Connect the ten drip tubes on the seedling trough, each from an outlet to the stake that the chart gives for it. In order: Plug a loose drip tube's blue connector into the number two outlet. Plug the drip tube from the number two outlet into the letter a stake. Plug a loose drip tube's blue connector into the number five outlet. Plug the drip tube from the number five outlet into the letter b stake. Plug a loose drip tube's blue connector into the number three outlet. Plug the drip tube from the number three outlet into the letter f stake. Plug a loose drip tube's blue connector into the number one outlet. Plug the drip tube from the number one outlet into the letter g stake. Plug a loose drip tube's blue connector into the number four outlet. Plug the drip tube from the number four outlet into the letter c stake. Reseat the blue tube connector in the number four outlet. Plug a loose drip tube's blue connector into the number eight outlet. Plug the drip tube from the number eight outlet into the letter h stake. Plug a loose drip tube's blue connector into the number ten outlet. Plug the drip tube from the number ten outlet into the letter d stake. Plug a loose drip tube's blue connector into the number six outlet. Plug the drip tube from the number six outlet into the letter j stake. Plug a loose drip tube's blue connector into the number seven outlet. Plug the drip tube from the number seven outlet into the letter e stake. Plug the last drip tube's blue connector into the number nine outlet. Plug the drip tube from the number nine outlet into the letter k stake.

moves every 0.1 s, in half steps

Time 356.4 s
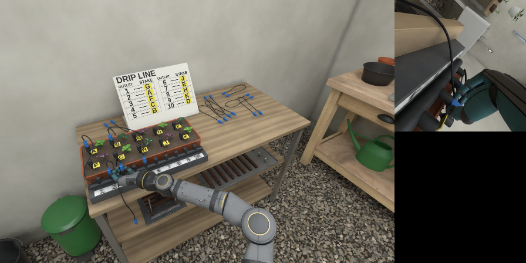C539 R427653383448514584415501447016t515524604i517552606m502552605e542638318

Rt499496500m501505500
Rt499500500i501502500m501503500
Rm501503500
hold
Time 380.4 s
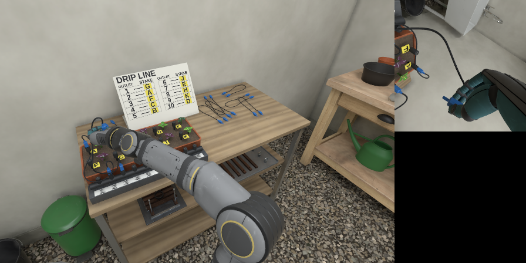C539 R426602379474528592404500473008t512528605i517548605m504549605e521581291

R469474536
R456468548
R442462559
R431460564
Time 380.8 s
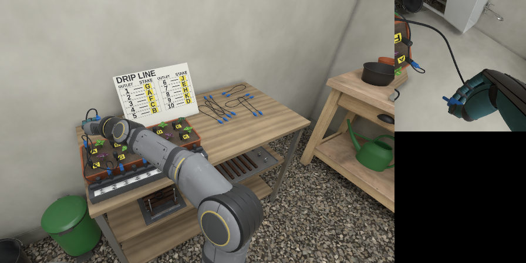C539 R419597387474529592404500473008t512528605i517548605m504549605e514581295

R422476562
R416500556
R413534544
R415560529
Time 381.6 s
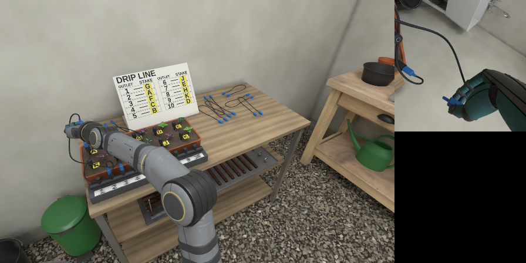C539 R398611394474528592404500473008t512528605i517548605m504549605e496587309

R481598458
R488590458
R495572462
R501556468e511504509
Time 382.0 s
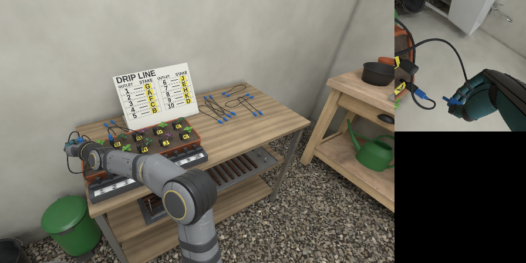C539 R396624388474528592404500473008t512528605i517548605m504549605e496588310

R505534480
hold
hold
R502502499
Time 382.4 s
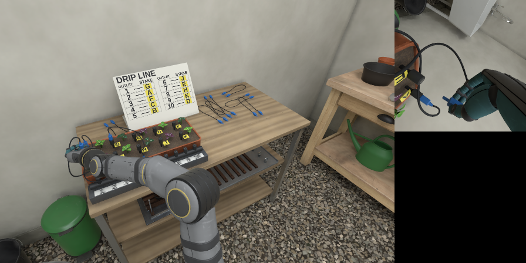C539 R397627386474528592404500473008t512528605i517548605m504549605e498588311

hold
hold
R502506499498500499500
R502512499
R502524499494500500500
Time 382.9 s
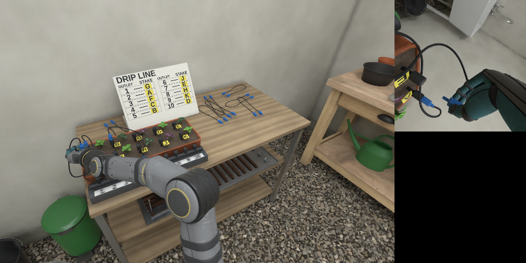C539 R397629385474529592404500473008t512528605i517548605m504549605e498588311

R502532501491500498500e506512519
R502538501489500499500
R502538501489498499500
R502534501491498498500
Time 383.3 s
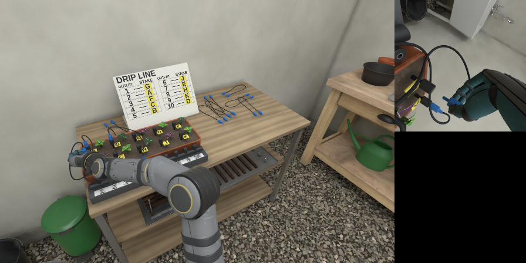C539 R397634385474534591404499473008t512528605i517548605m504549605e498590314

R502526499492500500500
R502516499
hold
hold
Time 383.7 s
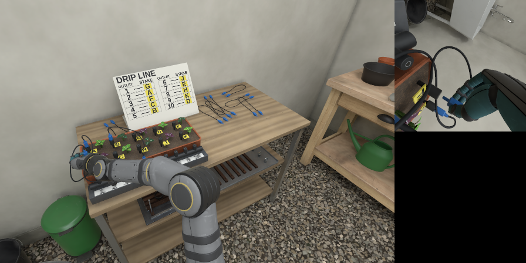C539 R397637385474536590404498473008t512528605i517548605m504549605e499591315

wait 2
R502502499
R502504499
R504506499
R504506499
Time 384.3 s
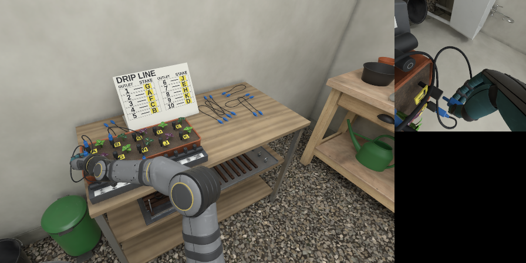C539 R397638385474536590404498473008t512528605i517548605m504549605e499591315

hold
hold
hold
hold
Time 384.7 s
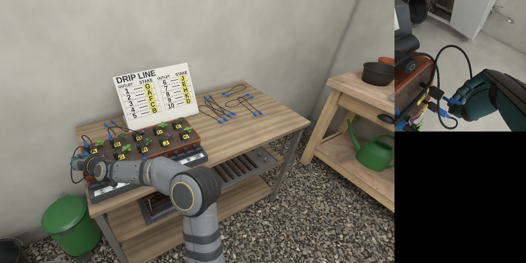C539 R398638385474536590404498473008t512528605i517548605m504549605e499591315

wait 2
R501500502
R499502502
hold
R501504502
hold
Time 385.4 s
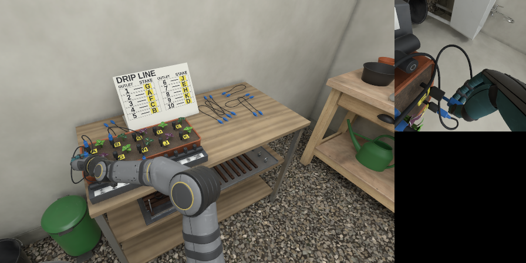C539 R397639385474536590404498473008t512528605i517548605m504549605e499591316

R502504499
R500504500
R500506500
hold
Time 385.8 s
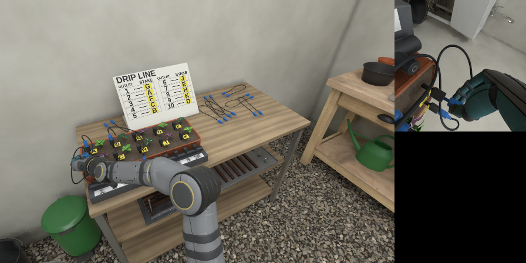C539 R397639385474536590404498473007t512529604i517548605m504549605e499592316

R502506501
R502506501
R502506501
hold
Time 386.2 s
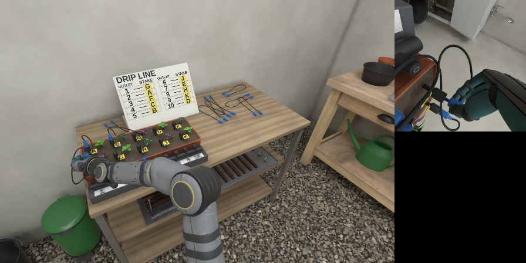C539 R397640385474536590404498473007t511529604i517548605m504549605e499592317

hold
R501504502t503520492i500487494m500493497
R501504502t504521491i500486494m500492497
R501506502t504522491
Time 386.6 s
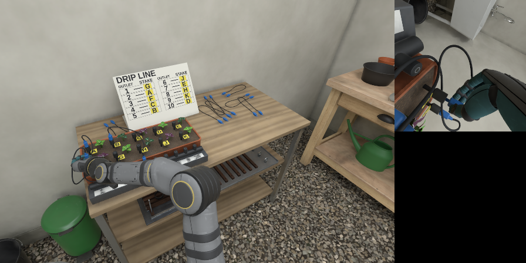C539 R397640385474536590404498473007t511529604i517548605m503549605e499592317

R502508501
R502510501
R502510501
R502512501
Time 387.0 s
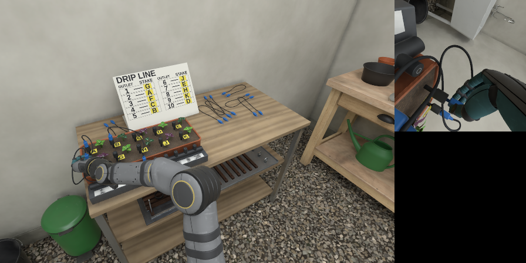C539 R397641385474536590404498473007t511529604i517548605m503549605e499592317

R502512501
R502514501
R502514501
R502514501
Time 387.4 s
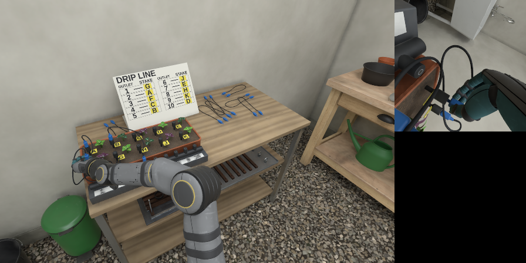C539 R397641385474535590404498473007t510529604i517548605m503549605e499593318

R502514501
R502516501
R502516501
R502518501
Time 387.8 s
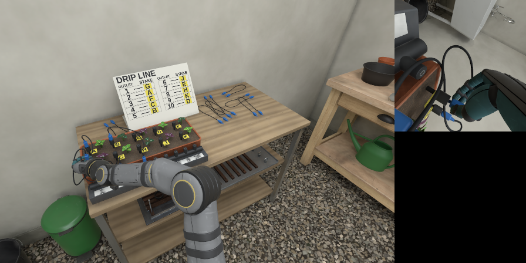C539 R397642385474535590404498473007t509529604i517548605m503549606e499593318

R502518501
R502520501
R501500502500500500500
R501496502499500498500
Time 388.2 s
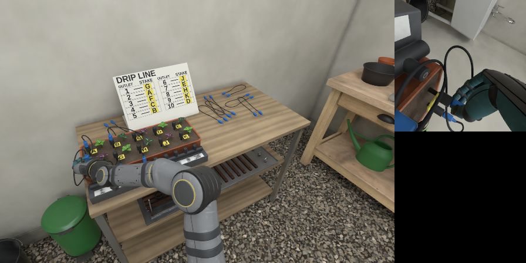C539 R397643385474535590404498473007t508529604i517548605m503549606e499594318

hold
hold
hold
hold
R502496499
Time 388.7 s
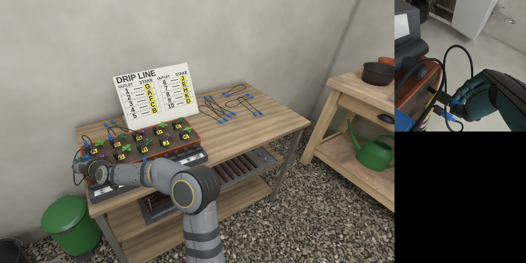C539 R397642385474536590404499473007t510529604i517548605m503549606e499593318

R504494499
hold
R502492499
R502494499
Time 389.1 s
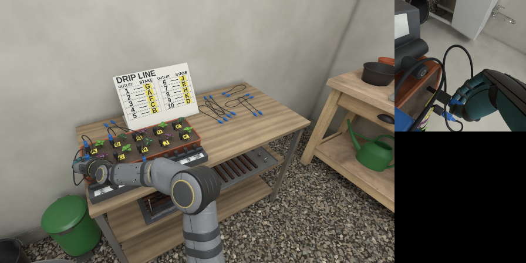C539 R398642385474536590404499473007t511529604i517548605m503549606e499593317

hold
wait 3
R502500499t503520492
R502504499t502512496i500493497m501497498
Rt501497500i500505500m500506500
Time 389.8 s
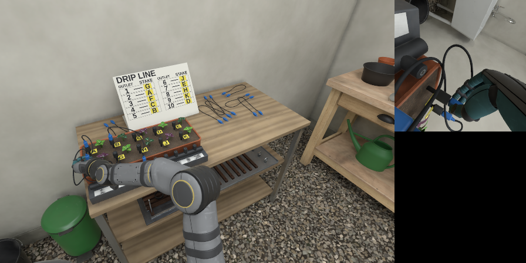C539 R397642385474536590404499473008t511529604i517549605m503549606e499593317

Rt501492500i500509500m500509500
R502502499498498499500t502491500i500510500m500509500
Rm500507500
Rt500497500i500502500m500505499
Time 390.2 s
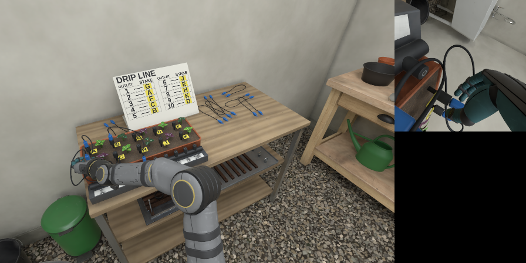C539 R398642385474536589404499472026t513520604i517559605m503559605e499593318

R500500500500500500500
hold
Rt500501500
Rm500500501
Rm500499501
Rm500498501
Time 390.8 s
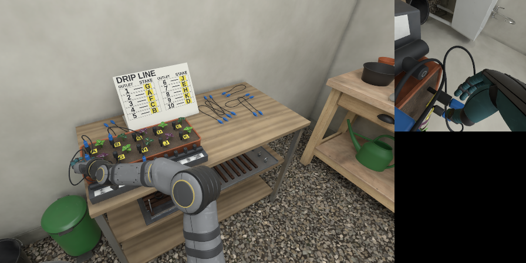C539 R398642385474536589404499473026t513521604i517558605m503560605e499593318

hold
Rm501498500
hold
R504496491
R508492477
R514478456
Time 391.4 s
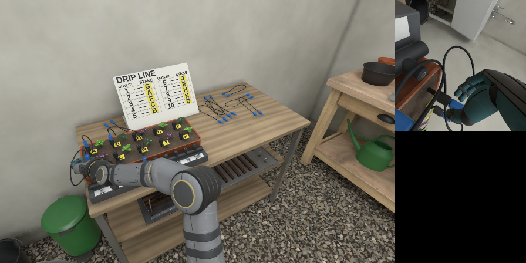C539 R398642384474536589404499472024t513521604i517558605m504558605e500592317

R519460438m499500500
R522440427
R525422422
R528406431
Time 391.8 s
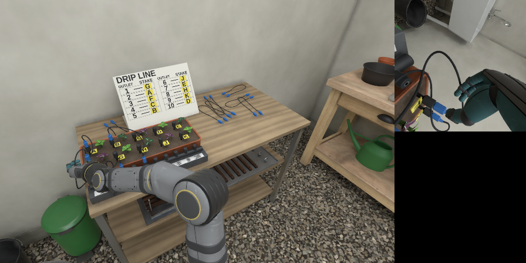C539 R401635374474536590404499472024t513521604i517558605m503558605e502585307

R532392445
R537386468
R541384492
R540388509
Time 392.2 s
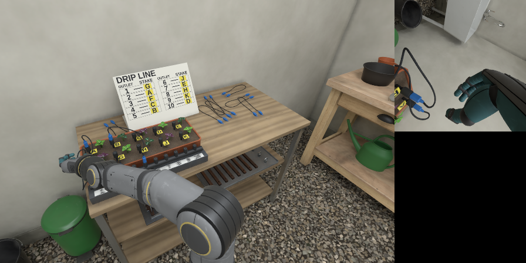C539 R406618367474536589404499472024t513521604i517558605m503558605e506579291

R539392518
R532404518
R527422515
R520446511
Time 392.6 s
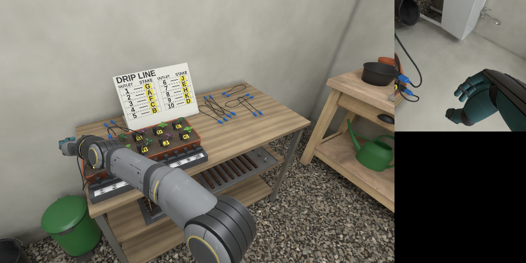C539 R411603369474536589404499472024t513521604i517558605m503558605e509578287

hold
hold
R503494503
hold
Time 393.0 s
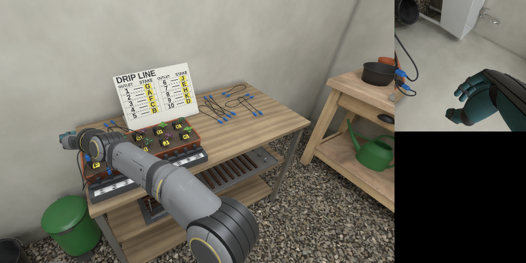C539 R412599370474536589404499472024t513521604i517558605m503558605e509578286

hold
hold
hold
R501500502
hold
hold
R501500502
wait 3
R501496502
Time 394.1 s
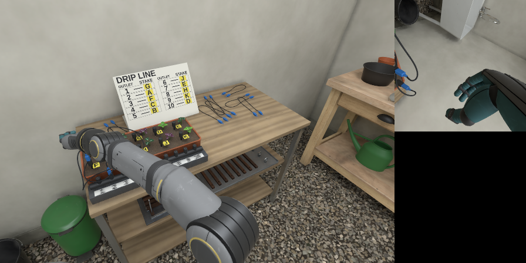C539 R412599370474536590404499473024t513521604i517558605m503558605e509578286

R501484502e498484499
R501470502e498468499
R502452501e499452498
R502436501e499444498
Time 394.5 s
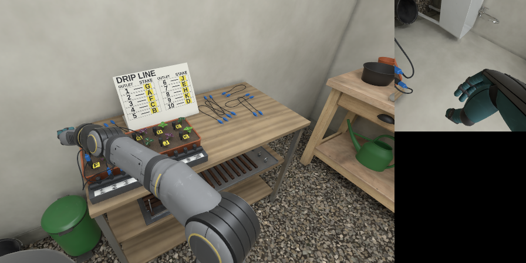C539 R412595370474536590404499473024t513521604i517558605m503558605e509574286

R502428501e499440496
R501430502e498440499
R501436502e498440499
R501438502e500440500
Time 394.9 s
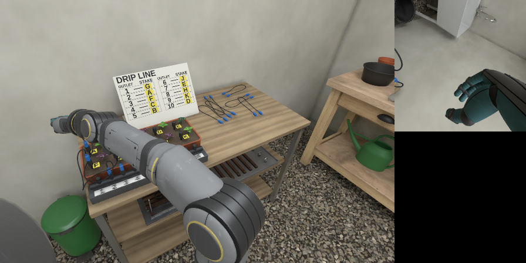C539 R412584370474536589404499472024t513521604i517558605m503558605e509565286

R501440502e500440500
R502440501e500440500
R502442501e500440500
R501442502e500440500
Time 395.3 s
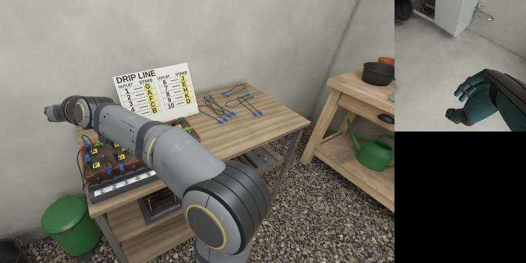C539 R412576370474536590404499473024t513521604i517558605m503558605e509557286

R501440502e500440500
R501440502e500440500
R501442502e501440502
R502450501e503440503
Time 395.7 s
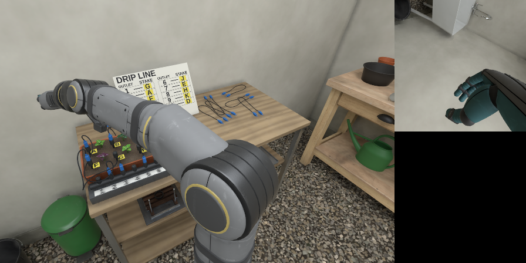C539 R412567370474536590404499473024t513521604i517558605m503558605e509548286

R501462502e503450503
hold
hold
hold
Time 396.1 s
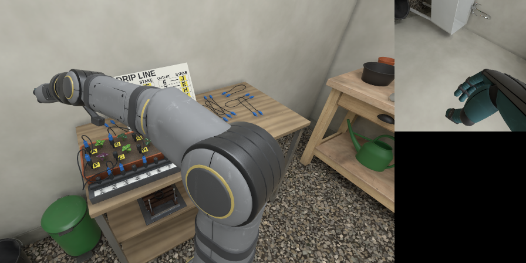C539 R412563370474536590404499473024t513521604i517558605m503558605e509541286

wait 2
R500498500498500501500
R499490498496502501500
R494482493491504505500
R488472487483508507500
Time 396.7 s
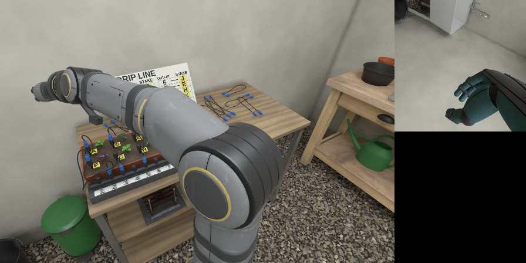C539 R412562370475538589404497474024t513521604i517558605m503558605e509541285

R477468480474514510500
R468474476463520509500
R459488474455526509500
R452510479444534508500e421506486
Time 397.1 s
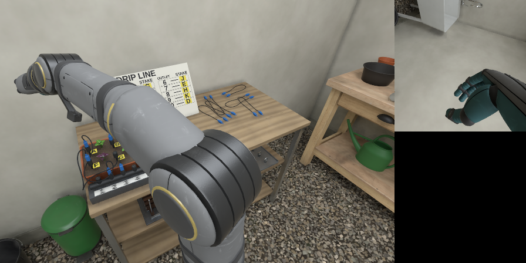C539 R408559366480550584402490482024t513521604i517558605m503558605e502541281

R450536485436542508500
R452562499426552511500e411520518
R458586512420560513500e413528536
R468598526417568516500e422534554
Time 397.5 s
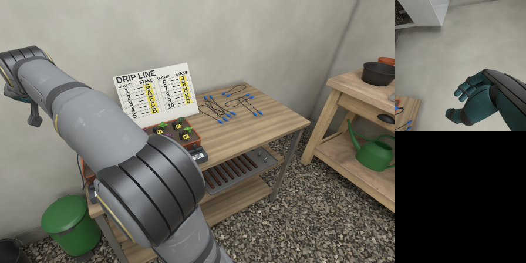C539 R400568364496579561403484516024t513521604i517558605m503558605e488543282

R484604538416574518500e432538568
R497600547420578519500e447538576
R509592552427576521500e462538578
R517576551437572520500
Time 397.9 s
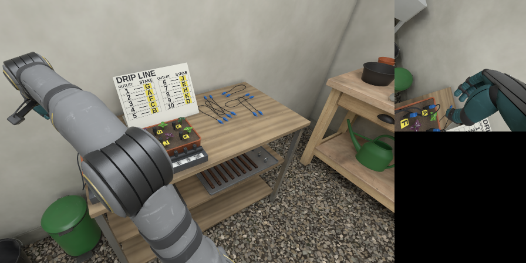C539 R399584369505597523418490557024t513521604i517558605m503558605e479549292

R522560546447562518500e487530562
R519542538460548514500
R516526527474532510500
hold
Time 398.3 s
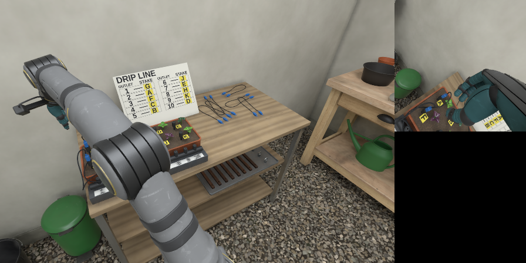C539 R402591374501600502436499577024t513521604i517558605m503558605e477553301

hold
hold
hold
hold
B504498500
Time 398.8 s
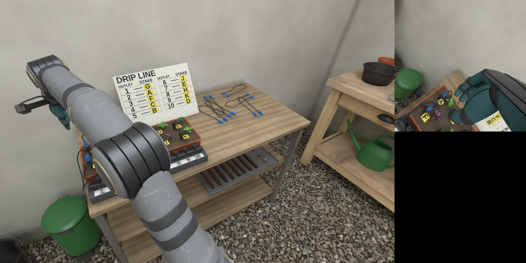C539 R402591374500600500437500578024t513521604i517558605m503558605e477553301

B513493500
R501500504 B526487500
B539480500
B550475499
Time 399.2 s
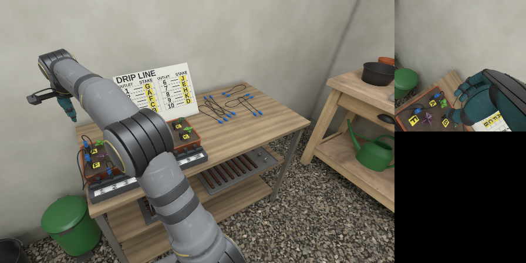C539 R403591386500600501437499578024t513521604i517558605m503558605e478553311

B556471499
B559470499
B557471500
B552474500
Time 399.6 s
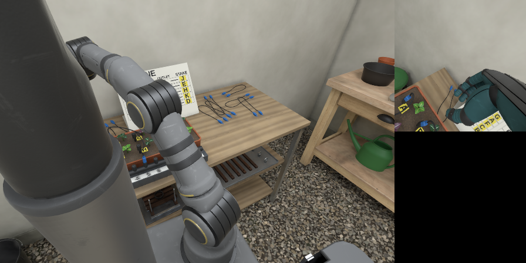C539 R404592413500600500437500578024t513521604i517558605m503558605e479553337

B544478499
B533484499
B519491500
B509497500
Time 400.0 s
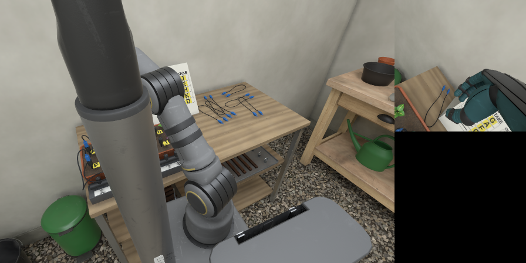C539 R405592426500600500438500578024t513521604i517558605m503558605e480553352

B511500500
B516500500
B514500500
hold
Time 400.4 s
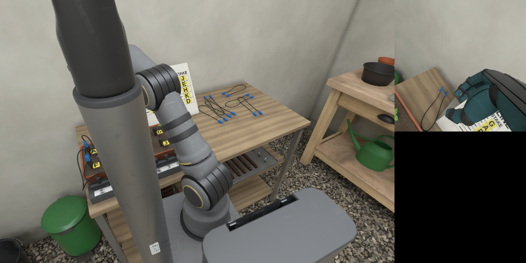C539 R403592431500600500438500578024t513521604i517558605m503558605e478553357

B502500500
hold
B503500500
B504500500
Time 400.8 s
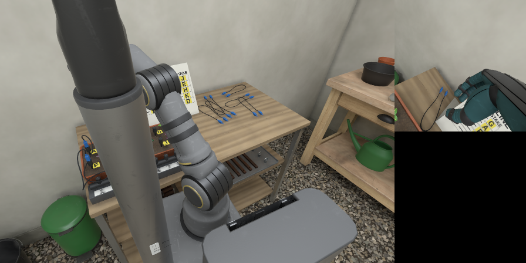C539 R403591431500600501438500578024t513521604i517558605m503558605e478553357

B505500500
B506500500
B507500500
B508500500
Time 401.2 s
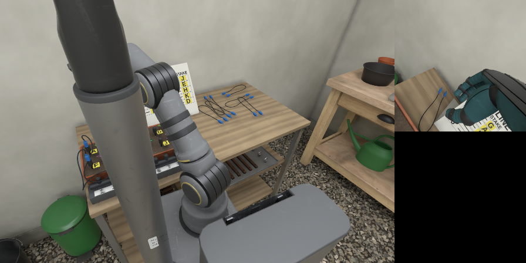C539 R402591433500600500438500578024t513521604i517558605m503558605e477553360

B508500500
B509500500
B510500500
B510500500
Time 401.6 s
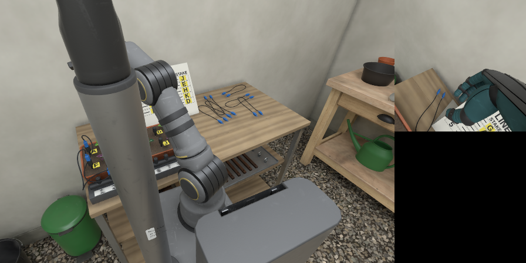C539 R400591436500600500438500578024t513521604i517558605m503558605e475553363

B511500500
B511500500
B512500500
B511500500
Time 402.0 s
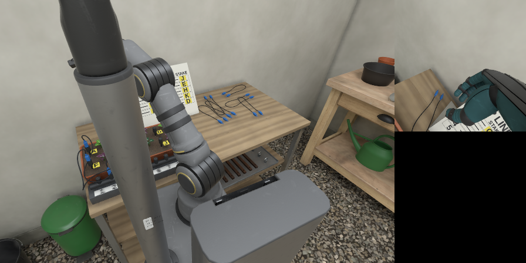C539 R398591440500600500438500578024t513521604i517558605m503558605e473553367

B512500500
B512500500
B512500500
B511500500
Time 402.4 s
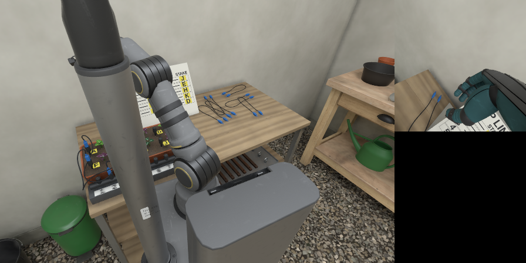C539 R397591444500600500438500578024t513521604i517558605m503558605e472553371

B511500500
B511500500
B511500500
B510500500
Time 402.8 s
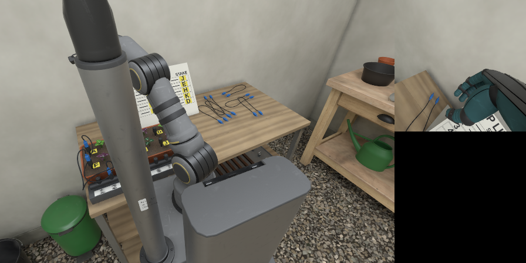C539 R395591449500600500438500578024t513521604i517558605m503558605e470553375

B510500500
B509500500
B508500500
B507500500
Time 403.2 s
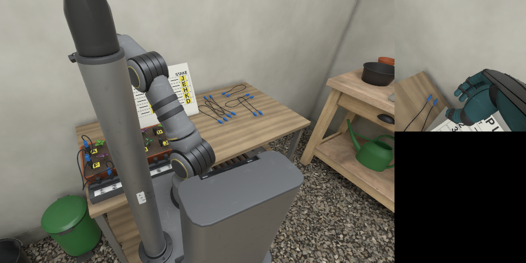C539 R393591452500600500438500578024t513521604i517558605m503558605e468553378

B507500500
B506500500
B505500500
B504500500
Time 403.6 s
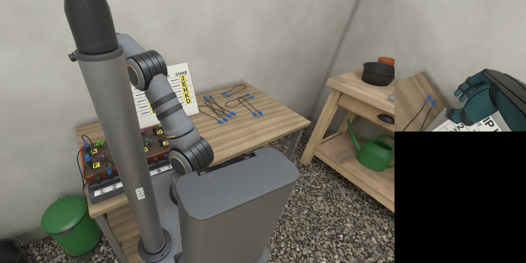C539 R393591454500600500438500578024t513521604i517558605m503558605e467553381

hold
B502500500
hold
hold
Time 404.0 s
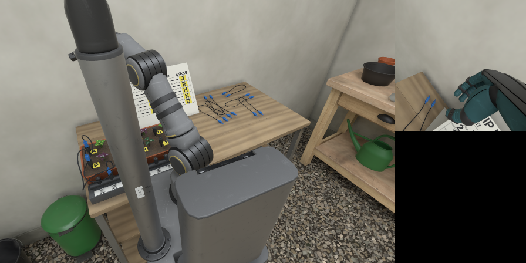C539 R392591454500600500438500578024t513521604i517558605m503558605e467553381

hold
hold
hold
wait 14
R500512506m500501500
